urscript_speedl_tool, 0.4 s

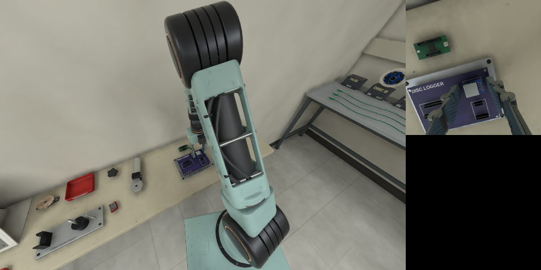R -24 625 438, 0 100 0, 88 0 47, 52. Base. Camera 673, 0 74 67, 100 0 0

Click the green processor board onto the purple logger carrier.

speedl(in_tool([0.034, -0.024, -0.098, 0.00, 0.00, 0.70]), a=5)
rq_move(159)
set_base([0.000, 0.000, 0.000])
